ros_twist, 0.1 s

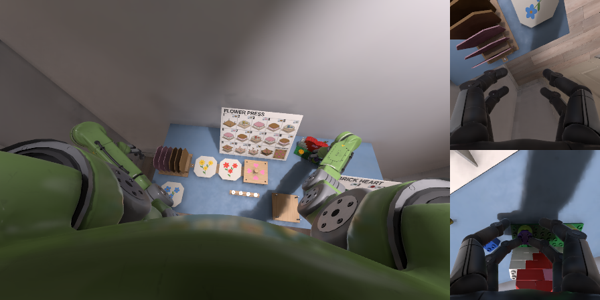R 463 -505 825, 3 -2 -100, 42 91 -1, 47, tips 18 -32 147, 18 31 147, -18 13 143, -18 -14 143. L 290 474 991, -1 0 -100, -89 45 0, 58, tips 19 37 146, 18 -37 147, -18 -37 147, -18 37 146. Base. Camera 91 7 1666, 42 4 -91, 11 -99 0

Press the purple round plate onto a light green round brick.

right_twist: {linear: {x: -0.003, y: 0.000, z: -0.029}, angular: {x: 0.00, y: 0.00, z: 0.00}}
right_gripper: {position: 0.047}
right_thumb: {thumb_x: 0.000, thumb_y: 0.000, thumb_z: 0.000}
right_index: {index_x: 0.000, index_y: 0.000, index_z: 0.000}
right_middle: {middle_x: 0.000, middle_y: 0.000, middle_z: 0.000}
right_ring: {ring_x: 0.000, ring_y: 0.000, ring_z: 0.000}
left_twist: {linear: {x: 0.001, y: 0.003, z: -0.002}, angular: {x: 0.00, y: 0.00, z: 0.00}}
left_gripper: {position: 0.057}
left_thumb: {thumb_x: 0.000, thumb_y: 0.000, thumb_z: 0.000}
left_index: {index_x: 0.000, index_y: 0.000, index_z: 0.000}
left_middle: {middle_x: 0.000, middle_y: 0.000, middle_z: 0.000}
left_ring: {ring_x: 0.000, ring_y: 0.000, ring_z: 0.000}
cmd_vel: {linear: {x: 0.000, y: 0.000}, angular: {z: 0.00}}
